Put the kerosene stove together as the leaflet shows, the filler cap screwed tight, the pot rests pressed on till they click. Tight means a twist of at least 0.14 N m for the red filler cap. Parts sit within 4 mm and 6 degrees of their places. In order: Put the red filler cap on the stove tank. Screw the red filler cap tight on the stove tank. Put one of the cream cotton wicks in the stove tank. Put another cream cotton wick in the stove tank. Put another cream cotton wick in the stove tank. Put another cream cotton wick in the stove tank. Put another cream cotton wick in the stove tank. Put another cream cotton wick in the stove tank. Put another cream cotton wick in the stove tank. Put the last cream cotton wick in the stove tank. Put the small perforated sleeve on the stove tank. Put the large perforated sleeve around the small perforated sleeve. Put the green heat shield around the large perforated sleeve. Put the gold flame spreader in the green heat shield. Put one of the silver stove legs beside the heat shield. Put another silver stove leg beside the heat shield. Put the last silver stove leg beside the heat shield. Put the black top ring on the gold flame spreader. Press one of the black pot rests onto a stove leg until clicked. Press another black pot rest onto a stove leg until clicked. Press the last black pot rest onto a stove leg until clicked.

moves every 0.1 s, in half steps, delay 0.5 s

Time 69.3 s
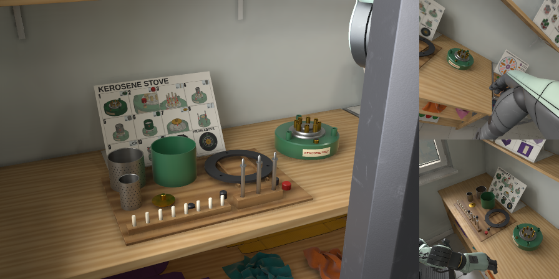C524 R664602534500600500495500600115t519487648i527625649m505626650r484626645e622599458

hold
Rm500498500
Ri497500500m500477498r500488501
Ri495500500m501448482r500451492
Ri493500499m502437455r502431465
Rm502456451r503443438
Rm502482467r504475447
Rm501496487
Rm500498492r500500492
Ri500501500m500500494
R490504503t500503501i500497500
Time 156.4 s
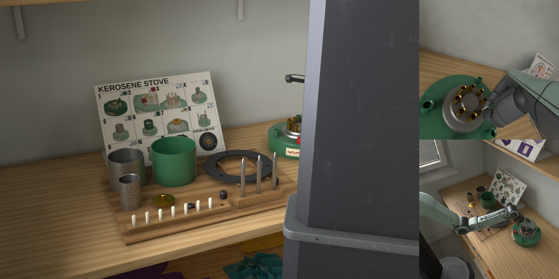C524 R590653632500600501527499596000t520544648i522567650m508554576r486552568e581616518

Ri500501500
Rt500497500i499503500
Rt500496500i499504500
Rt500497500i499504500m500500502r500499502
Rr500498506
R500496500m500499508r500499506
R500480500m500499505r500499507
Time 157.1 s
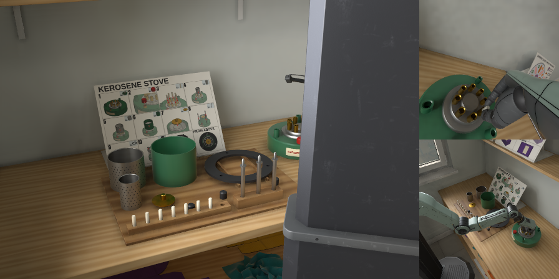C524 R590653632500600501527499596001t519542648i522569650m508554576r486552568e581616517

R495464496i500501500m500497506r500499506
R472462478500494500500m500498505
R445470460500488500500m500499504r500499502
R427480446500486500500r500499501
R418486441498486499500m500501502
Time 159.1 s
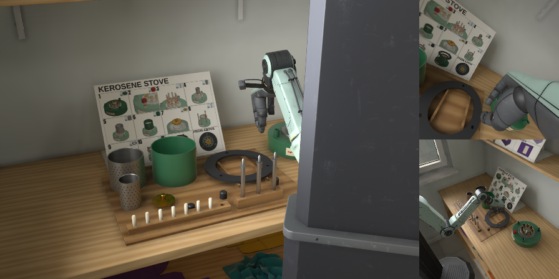C524 R538641586500600502488498599007t519537648i521575650m508552589r486548579e568631486

R449530414497484501500
R454536412497484501500
R456540413499484502500
R456540413499484502500
R457540415497484501500
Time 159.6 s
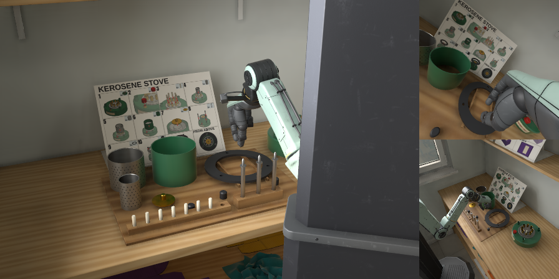C524 R520643563500600501473499596007t519537648i521575650m508552589r486548579e569634472

R463538426497488501500
R470536442497490501500
R481534466
R495528487
R499516497499498502500
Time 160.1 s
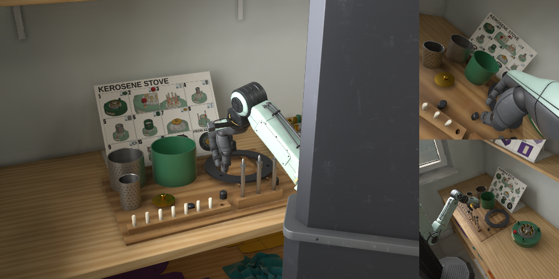C524 R507653539500600501459499591007t519537648i521575650m508552589r486548579e577635458

R500506500
R500500500500500500500
hold
hold
R500518500
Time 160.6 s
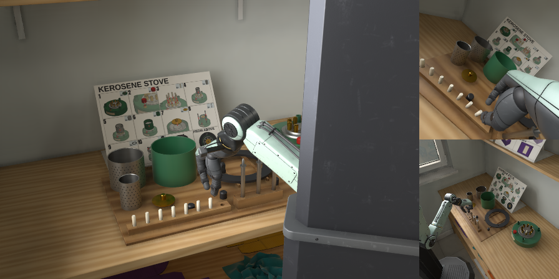C524 R501662526500600500452500588007t519537648i521575650m508552589r486548579e583635453

R501534498
R501534498
R501528498
R500516500
hold
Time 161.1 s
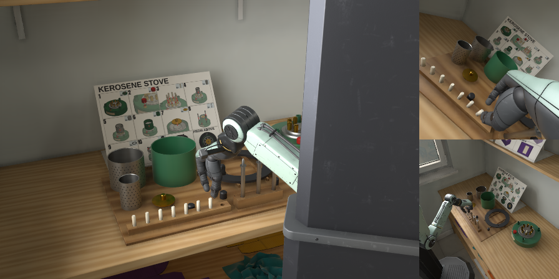C524 R500663526500600500451500587007t519537648i521575650m508552589r486548579e584635453

hold
Rt500501500i500498500
Rt500504500i500495500
Ri500495500
Rt500504500i501494500
